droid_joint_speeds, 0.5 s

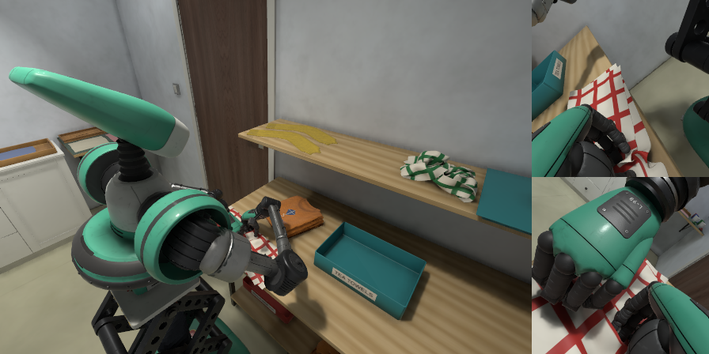R joints 46 26 -62 90 76 -65 -51, 415 29 15, 0 2 -100, -12 99 2, 23, tips 15 13 124, 21 54 125, 4 48 125, -13 51 122, -28 49 110. L joints 38 48 -66 118 69 -55 -35, 312 30 16, 0 -2 -100, 2 100 -2, 15, tips 14 -22 124, 21 -56 124, 4 -49 125, -13 -48 121, -28 -50 109. Torso joints 278. Base. Camera -128 -585 786, 63 59 -51, 68 -74 -1

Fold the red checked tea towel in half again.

[0.00, 0.00, 0.00, 0.00, 0.00, 0.00, 0.00, 1.00, 0.006, 0.068, -0.020, -0.004, -0.038, -0.014, 0.002, -0.018, -0.009, 0.000, -0.003, 0.000, 0.000, 0.000, 0.000, 0.00, 0.00, 0.00, 0.00, 0.00, 0.00, 0.00, 1.00, 0.005, -0.044, -0.018, -0.002, 0.027, -0.009, 0.002, 0.016, -0.005, 0.000, 0.000, 0.000, 0.000, 0.002, -0.001, 0.000, 0.000, 0.000, 0.000]
